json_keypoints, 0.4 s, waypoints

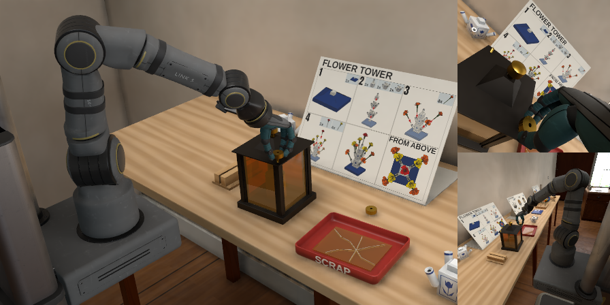R 414 -179 185, 0 0 -100, 99 -17 0, 18, tips 13 23 104, 21 53 105, 5 54 105. Base. Camera -400 -1030 793, 55 70 -45, 75 -66 -10
{"arm": {"points": [413.7, -178.7, 304.6, 394.9, -175.7, 184.6, 432.3, -182.0, 184.5], "thumb": [13.2, 23.1, 104.4], "index": [20.8, 53.3, 105.4], "middle": [5.3, 54.0, 105.2]}, "base": [0.0, 0.0, 0.000]}

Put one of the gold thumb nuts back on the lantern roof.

{"arm": {"points": [412.9, -179.8, 299.5, 401.2, -178.0, 179.5, 424.3, -181.9, 179.5], "thumb": [14.5, 36.2, 100.7], "index": [19.4, 46.2, 103.4], "middle": [5.1, 47.6, 102.9]}, "base": [0.1, 0.1, 0.000]}
